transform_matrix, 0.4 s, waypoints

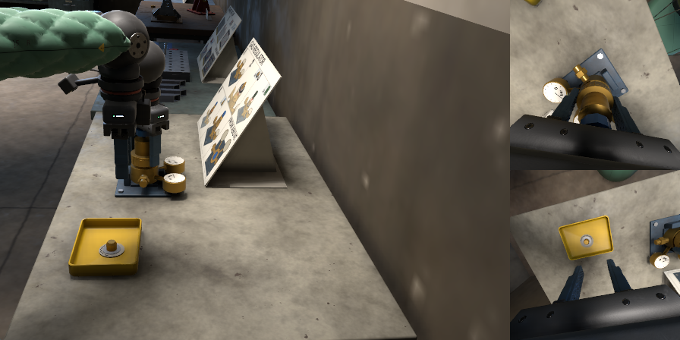R 503 -589 162, 0 0 -100, 33 94 0, 44. L 604 -370 74, 0 0 -100, -36 93 0, 59. Camera 305 -1374 534, 46 79 -42, 88 -47 8
right matrix: -0.942 0.334 -0.002 0.503 0.334 0.942 0.000 -0.589 0.002 0.000 -1.000 0.162; gripper: 0.044
left matrix: -0.931 -0.364 0.001 0.604 -0.364 0.931 0.000 -0.370 -0.001 0.000 -1.000 0.074; gripper: 0.059

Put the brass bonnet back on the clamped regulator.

right matrix: -0.942 0.335 -0.002 0.503 0.335 0.942 0.000 -0.590 0.002 0.000 -1.000 0.162
left matrix: -0.845 0.535 -0.001 0.604 0.535 0.845 0.000 -0.370 0.001 0.000 -1.000 0.072; gripper: 0.045
